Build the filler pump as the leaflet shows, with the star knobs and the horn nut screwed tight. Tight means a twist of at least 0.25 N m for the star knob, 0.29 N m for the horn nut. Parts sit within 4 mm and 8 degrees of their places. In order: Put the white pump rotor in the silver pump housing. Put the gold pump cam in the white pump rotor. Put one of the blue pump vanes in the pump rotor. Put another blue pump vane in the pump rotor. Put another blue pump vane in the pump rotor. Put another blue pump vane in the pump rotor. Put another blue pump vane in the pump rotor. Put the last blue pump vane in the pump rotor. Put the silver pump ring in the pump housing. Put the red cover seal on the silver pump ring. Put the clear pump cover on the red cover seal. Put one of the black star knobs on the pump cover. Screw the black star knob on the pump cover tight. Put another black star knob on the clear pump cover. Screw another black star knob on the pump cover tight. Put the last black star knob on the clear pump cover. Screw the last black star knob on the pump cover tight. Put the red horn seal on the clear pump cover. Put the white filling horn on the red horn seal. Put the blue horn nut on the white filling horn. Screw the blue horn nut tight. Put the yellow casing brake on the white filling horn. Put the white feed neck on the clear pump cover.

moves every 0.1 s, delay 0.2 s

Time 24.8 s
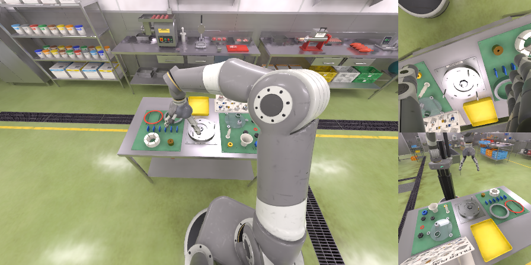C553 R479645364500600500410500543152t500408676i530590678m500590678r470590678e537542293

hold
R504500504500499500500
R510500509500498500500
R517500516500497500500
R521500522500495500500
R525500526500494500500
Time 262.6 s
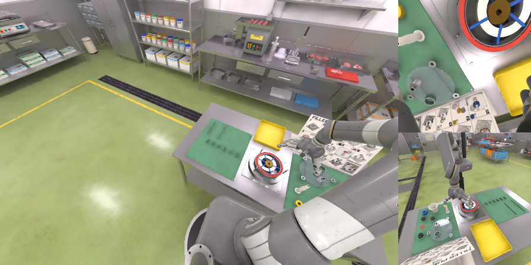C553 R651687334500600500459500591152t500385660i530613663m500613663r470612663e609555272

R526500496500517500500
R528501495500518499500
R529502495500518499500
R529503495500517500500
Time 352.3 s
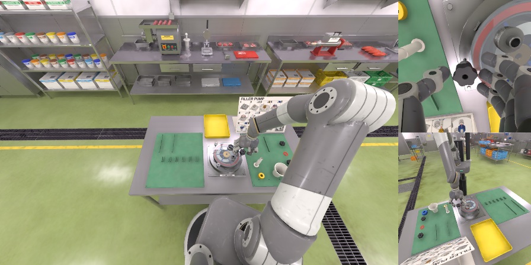C553 R575703356500600500400500507050t500462676i530535678m500536678r470535678e579553299

R500500500500472500500
R500500500500485500500
R500500500
hold
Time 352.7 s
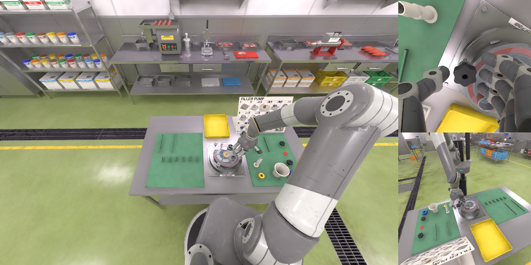C553 R575703357500600500411500454050t500462676i530535678m500536678r470535678e584555297

hold
Rt500504500i500496500m500496500r500496500
Rt500512500i500488500m500488500r500488500
Rt500512500i500488500m500488500
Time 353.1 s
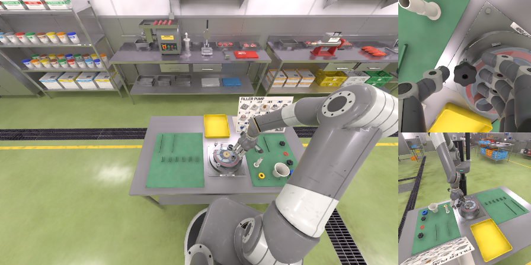C553 R575703357501600500412500453048t500463676i530535678m500535678r470534678e584555297

Rt500502500i500499500m500499500r500499500
Rt500503499i500500499m500498499r500500499
Rt500508497i500499499m500495498r500498499
Rt500512496i500495499m500493498r500495499
Ri500496499r500496499
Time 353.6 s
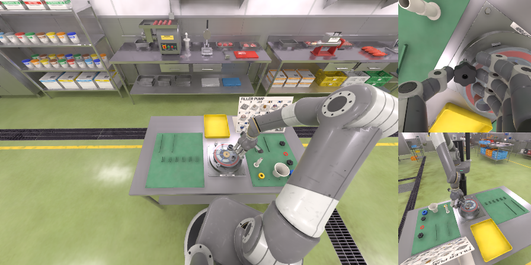C553 R575703357500600500412500453034t500471676i530527678m500528678r470527677e584555297

Rt500512497i500495499m500490498r500495499
Ri500496499
hold
R499500499500501500500i500497500m500488498r500498500
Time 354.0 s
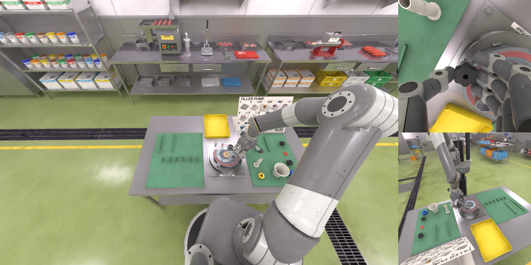C553 R575703357500600500412500453031t500474675i530522677m500528678r470522676e584555297

R499500499500508500500t500512496m500488497r500498500
R499500499500516500500
R499500499500526500500
R499500499500533500500
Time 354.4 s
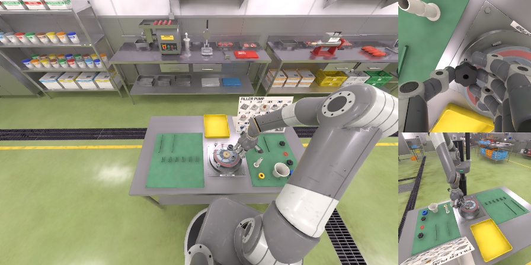C553 R575703357500600500408500460031t500474675i530518676m500528679r470519676e583554298

R499500499500536500500
R499500499500536500500
R498500499500530500500
R498500499500521500500
